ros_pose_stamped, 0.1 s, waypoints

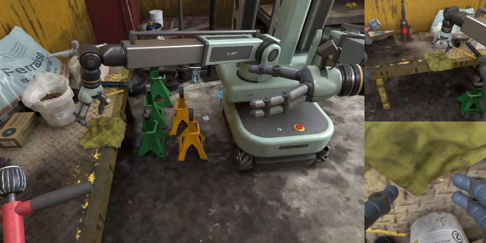R 286 -853 503, -2 -28 -96, 84 -52 13, 63, tips 0 -41 145, 12 39 146, -12 39 146. L 540 -370 759, -27 -95 -18, -96 28 0, 126, tips 0 75 145, 12 -74 147, -12 -74 147. Camera 916 -546 1024, -73 3 -68, 8 100 -4
right_pose: {position: {x: 0.2862, y: -0.8534, z: 0.5034}, orientation: {x: 0.869, y: 0.475, z: -0.078, w: 0.116}}
right_gripper: {position: 0.0627}
right_thumb: {thumb_x: 0.0000, thumb_y: -0.0406, thumb_z: 0.1455}
right_index: {index_x: 0.0115, index_y: 0.0390, index_z: 0.1464}
right_middle: {middle_x: -0.0115, middle_y: 0.0394, middle_z: 0.1464}
left_pose: {position: {x: 0.5403, y: -0.3699, z: 0.7594}, orientation: {x: 0.461, y: -0.613, z: 0.386, w: 0.513}}
left_gripper: {position: 0.1261}
left_thumb: {thumb_x: 0.0000, thumb_y: 0.0751, thumb_z: 0.1455}
left_index: {index_x: 0.0115, index_y: -0.0741, index_z: 0.1465}
left_middle: {middle_x: -0.0115, middle_y: -0.0741, middle_z: 0.1465}

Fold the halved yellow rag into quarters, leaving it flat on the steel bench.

right_pose: {position: {x: 0.2851, y: -0.8578, z: 0.4992}, orientation: {x: 0.810, y: 0.573, z: -0.088, w: 0.092}}
right_gripper: {position: 0.0628}
right_thumb: {thumb_x: 0.0000, thumb_y: -0.0411, thumb_z: 0.1455}
right_index: {index_x: 0.0115, index_y: 0.0393, index_z: 0.1464}
right_middle: {middle_x: -0.0115, middle_y: 0.0391, middle_z: 0.1463}
left_pose: {position: {x: 0.5399, y: -0.3701, z: 0.7596}, orientation: {x: 0.465, y: -0.612, z: 0.384, w: 0.512}}
